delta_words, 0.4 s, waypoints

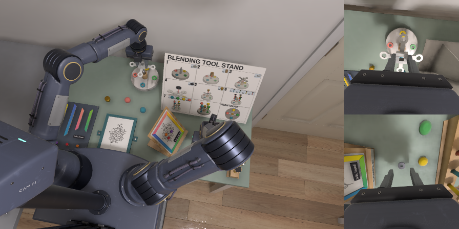R 142 1048 265, 0 100 0, 97 0 -24, 46. L -136 960 637, 0 100 0, 99 0 -17, 31. Base. Camera 1105, 0 93 37, 100 0 0

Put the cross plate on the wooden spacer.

R right 0 L down 14 away 1 close 6 B500500500
